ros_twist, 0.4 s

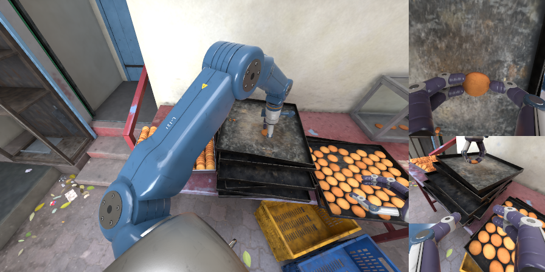R 652 -96 982, 13 86 -50, 98 -5 17, 57, tips 0 -38 146, 12 37 146, -12 37 146. L 667 261 950, 7 -8 -99, -81 -59 -1, 38, tips 0 28 130, 12 -26 130, -12 -28 130. Camera 129 62 1467, 43 53 -73, 77 -64 -1

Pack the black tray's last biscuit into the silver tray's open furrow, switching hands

right_twist: {linear: {x: 0.000, y: 0.000, z: 0.000}, angular: {x: 0.00, y: 0.00, z: 0.00}}
right_gripper: {position: 0.058}
right_thumb: {thumb_x: 0.000, thumb_y: 0.000, thumb_z: 0.000}
right_index: {index_x: 0.000, index_y: 0.000, index_z: 0.000}
right_middle: {middle_x: 0.000, middle_y: 0.000, middle_z: 0.000}
left_twist: {linear: {x: 0.006, y: -0.112, z: 0.027}, angular: {x: 0.00, y: 0.00, z: 0.00}}
left_gripper: {position: 0.023}
left_thumb: {thumb_x: 0.000, thumb_y: 0.000, thumb_z: 0.000}
left_index: {index_x: 0.000, index_y: 0.000, index_z: 0.000}
left_middle: {middle_x: 0.000, middle_y: 0.000, middle_z: 0.000}
